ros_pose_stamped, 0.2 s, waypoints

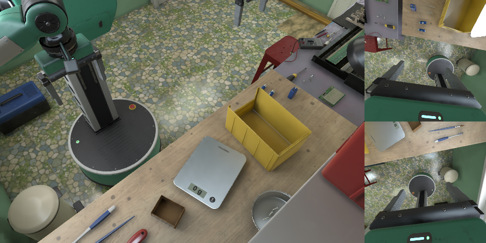R 513 -164 362, 0 0 -100, 0 -100 0, 110. L 555 416 320, 0 0 -100, 0 -100 0, 110. Camera 1022 -265 869, -44 36 -82, 65 76 -1
right_pose: {position: {x: 0.5129, y: -0.1642, z: 0.3622}, orientation: {x: 1.000, y: 0.000, z: -0.001, w: 0.000}}
right_gripper: {position: 0.1100}
left_pose: {position: {x: 0.5545, y: 0.4164, z: 0.3196}, orientation: {x: 1.000, y: 0.000, z: -0.001, w: 0.000}}
left_gripper: {position: 0.1100}

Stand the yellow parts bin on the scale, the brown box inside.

right_pose: {position: {x: 0.5130, y: -0.1648, z: 0.3625}, orientation: {x: 1.000, y: 0.000, z: -0.001, w: 0.000}}
left_pose: {position: {x: 0.5546, y: 0.4159, z: 0.3194}, orientation: {x: 1.000, y: 0.000, z: -0.001, w: 0.000}}
left_gripper: {position: 0.0700}
